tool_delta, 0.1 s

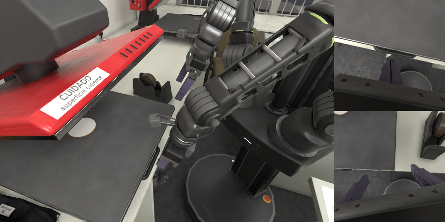R 58 376 566, -37 93 2, 7 0 100, 110. L -2 478 312, -33 94 11, 32 0 95, 1. Camera 599, 2 66 75, 100 -3 0

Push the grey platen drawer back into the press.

R499499499500500500500 L475499476500500500537
